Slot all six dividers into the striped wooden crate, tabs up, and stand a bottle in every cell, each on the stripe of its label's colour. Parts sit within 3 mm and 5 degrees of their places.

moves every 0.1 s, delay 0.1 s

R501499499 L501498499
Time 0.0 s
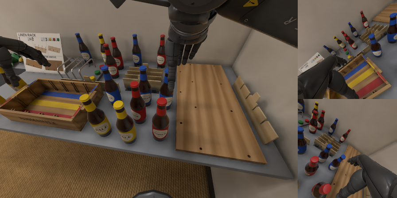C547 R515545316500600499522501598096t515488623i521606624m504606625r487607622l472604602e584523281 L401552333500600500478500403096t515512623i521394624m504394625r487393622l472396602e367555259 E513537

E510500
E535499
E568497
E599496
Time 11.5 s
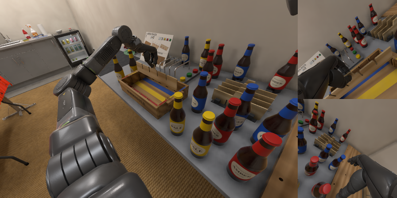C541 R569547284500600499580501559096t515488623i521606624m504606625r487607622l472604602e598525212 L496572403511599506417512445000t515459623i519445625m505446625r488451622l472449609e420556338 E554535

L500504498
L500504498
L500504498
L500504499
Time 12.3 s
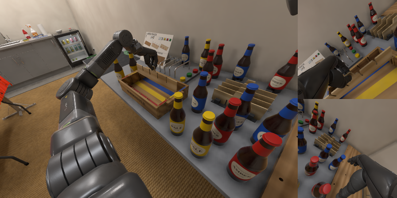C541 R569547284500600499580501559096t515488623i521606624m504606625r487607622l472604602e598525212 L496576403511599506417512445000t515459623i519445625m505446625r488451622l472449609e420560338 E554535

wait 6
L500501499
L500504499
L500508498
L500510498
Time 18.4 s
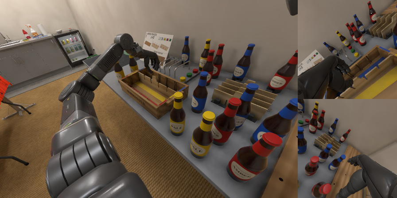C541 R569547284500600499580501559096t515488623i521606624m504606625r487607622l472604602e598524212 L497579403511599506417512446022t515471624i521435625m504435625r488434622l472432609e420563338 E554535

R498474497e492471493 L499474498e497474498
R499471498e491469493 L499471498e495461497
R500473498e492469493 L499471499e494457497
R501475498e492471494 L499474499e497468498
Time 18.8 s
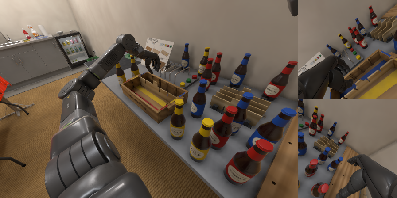C540 R573545286501600500580500559096t515488623i521606624m504606625r487607622l472604602e599521211 L501578406512599506417513446022t515471624i521435625m504435625r488434622l472432609e423561340 E554535

R501478499e493475495 L499477499e502485500
R501481499e494479497 L501481499e505494501
R500482499e495480497 L501483499e506494501
R500480499e495477497 L501480499e506491501
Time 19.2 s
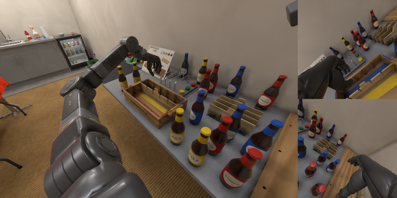C538 R577546289501600499581500559096t515488623i521606624m504606625r487607622l472604602e601521212 L505578409512599506417513447022t515471624i521435625m504435625r488434622l472432609e427561343 E554535

R500477499e494474497 L500476498e507488501
R501476498e494473497 L500474499e506485501
R501477499e495475497 L501477499e505484501
R501479499e495477498 L501479499e505485500
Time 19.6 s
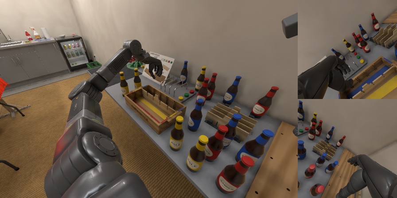C537 R581548292501600500581500559096t515488623i521606624m504606625r487607622l472604602e602521212 L509580412512599506416513447022t515471624i521435625m504435625r488434622l472432609e434567346 E554535

R501479499e495477499 L501479499500499501500e505485500
R501480499e496477499 L501479499e505485500
R501483499500500501500e497478499 L501482499e503484499
R500489499e498483499 L500489499e502488499
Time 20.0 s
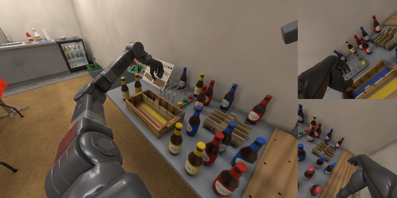C537 R584548294501600499581500559096t515488623i521606624m504606625r487607622l472604602e603520213 L512581413511599506417513446022t515471624i521435625m504435625r488434622l472432609e438568348 E554535

hold
hold
R500499499
hold
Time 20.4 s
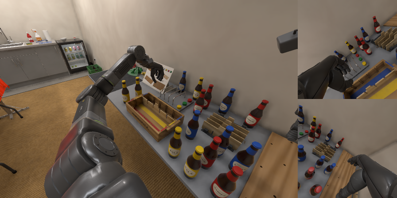C536 R585551295500600499581501559096t515488623i521606624m504606625r487607622l472604602e604522213 L513584415511599506417513446022t515471624i521435625m504435625r488434622l472432609e440572348 E554535

hold
hold
B501505500
B504515500
B508527500
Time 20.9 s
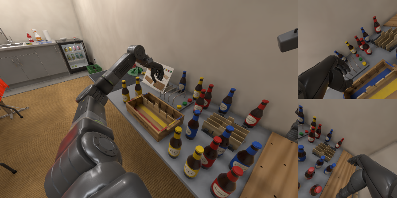C536 R585551295500600500581501559096t515488623i521606624m504606625r487607622l472604602e604522214 L513583415511599506417513446022t515471624i521435625m504435625r488434622l472432609e439571349 E554535

L498502504499500500500 B510537500
B512545500
B513548500
B513547500
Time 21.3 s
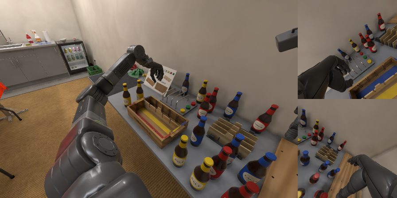C536 R585551295500600500581501559096t515488623i521606624m504606625r487607622l472604602e603522214 L513583415511599506417512446022t515471624i521435625m504435625r488434622l472432609e439571349 E554535

B512543500
B509536500
B506525500
B503513500
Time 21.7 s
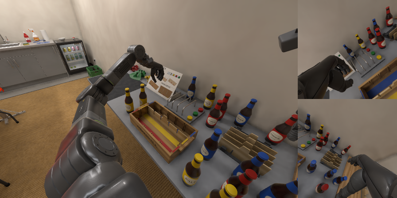C537 R585551294500600499581501559096t515488623i521606624m504606625r487607622l472604602e605522211 L514584414511599505417512446022t515471624i521435625m504435625r488434622l472432609e440571347 E554535

hold
hold
hold
hold
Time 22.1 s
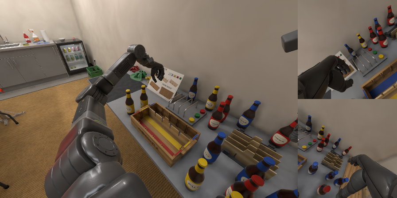C536 R586551294500600500581501559096t515488623i521606624m504606625r487607622l472604602e605522212 L514583414511599506417512446022t515471624i521435625m504435625r488434622l472432609e440571348 E554535

hold
hold
hold
hold
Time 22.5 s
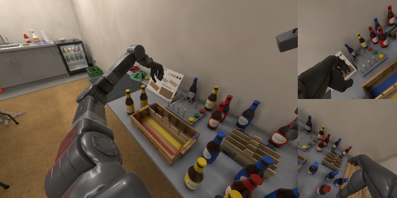C536 R585551295500600499581501559096t515488623i521606624m504606625r487607622l472604602e604522213 L513583415511599506417512446022t515471624i521435625m504435625r488434622l472432609e440571348 E554535

hold
hold
hold
E492503
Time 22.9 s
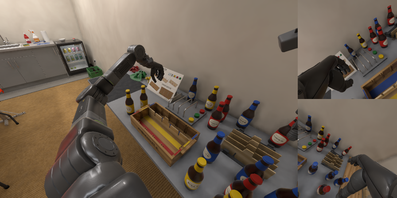C536 R585551295500600499581501559096t515488623i521606624m504606625r487607622l472604602e604522213 L513583414511599506417512446022t515471624i521435625m504435625r488434622l472432609e440571349 E554535

E471508
E442516
E410525
E381532
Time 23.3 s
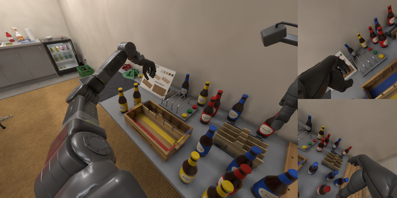C538 R578550303500600499574501567096t515488623i521606624m504606625r487607622l472604602e605521224 L494583415510599507423512438022t515471624i521435625m504435625r488434622l472432609e428571342 E549537

E359538
E346542
E343543
E351541
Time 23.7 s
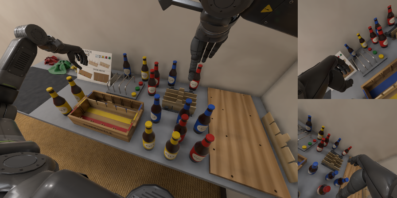C547 R526547335500600499528501596096t515488623i521606624m504606625r487607622l472604602e591518281 L396579385505599511467512406022t515471624i521435625m504435625r488434622l472432609e378567288 E517546

E368536
E393529
E426520
hold
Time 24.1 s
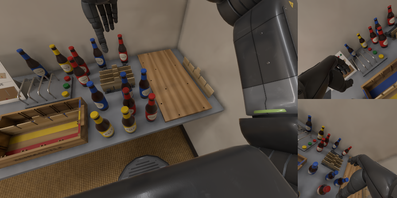C555 R468544335501600500474501597096t515488623i521606624m504606625r487607622l472604602e551515323 L330576311498599512520512403022t515471624i521435625m504435625r488434622l472432609e365564219 E486554

hold
hold
hold
hold
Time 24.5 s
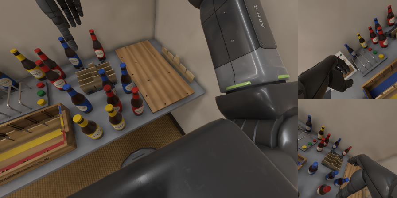C558 R448543327501600500456501590096t515488623i521606624m504606625r487607622l472604602e532514332 L318575277496599512539512409022t515471624i521435625m504435625r488434622l472432609e370563194 E474557

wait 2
R510501506500504500500t500501500i500499500r500498500l500499501 L510498507
R520504514501508500500t500507502i500497501m500498500r500495500l500496502e515497502 L521498515499499500500
R531507523501512500500t500501501i500499501r500498500l500499501 L533497524
R538508528501515500500t500505501i500494501m500495500r500495500l500498501e532491500 L540496529498499500500
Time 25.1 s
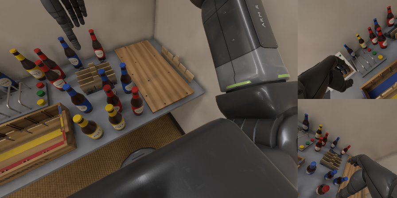C558 R451544330501600500460500592096t515490624i521604625m504606625r488604622l472603603e535514333 L321575280496599511539512409022t515471624i521435625m504435625r488434622l472432609e370564194 E474557

R542509531501516500500t500505500i500494500m500495500r500495500 L544496532498499499500
R542508531501517500500i500494500m500493500l500497502 L545498532498498499500
R541508530501517500500t500503500i500495499r500495500l500495503e530498500 L544498532
R541509530501517500500t500504500i500498499m500495500r500495500l500494503e530493496 L543499532499499499500
